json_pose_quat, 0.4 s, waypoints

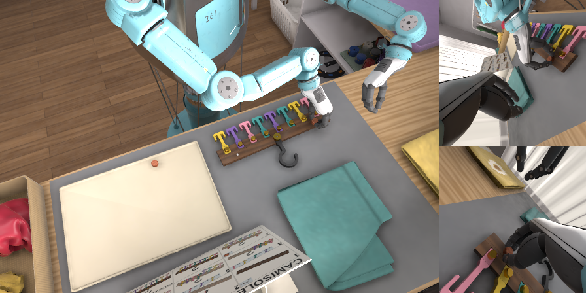R 503 36 31, 0 0 -100, 95 -31 0, 14, tips 14 31 124, 24 58 125, 6 62 125. L 634 96 147, 44 -26 -86, 34 93 -10, 10, tips 15 -34 124, 21 -59 125, 4 -59 125. Base. Camera 651 -587 880, -34 35 -87, 77 63 -5
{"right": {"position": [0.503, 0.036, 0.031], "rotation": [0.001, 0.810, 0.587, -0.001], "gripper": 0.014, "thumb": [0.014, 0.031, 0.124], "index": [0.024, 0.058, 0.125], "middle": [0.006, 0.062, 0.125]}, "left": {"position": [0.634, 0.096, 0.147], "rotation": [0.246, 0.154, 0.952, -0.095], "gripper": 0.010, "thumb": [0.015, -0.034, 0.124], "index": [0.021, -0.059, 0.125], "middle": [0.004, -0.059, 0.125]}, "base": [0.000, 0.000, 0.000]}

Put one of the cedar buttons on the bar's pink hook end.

{"right": {"rotation": [-0.002, 0.806, 0.592, 0.002], "gripper": 0.012, "index": [0.023, 0.058, 0.125]}, "left": {"position": [0.634, 0.097, 0.146], "rotation": [0.244, 0.152, 0.953, -0.093]}, "base": [0.000, 0.000, -0.001]}
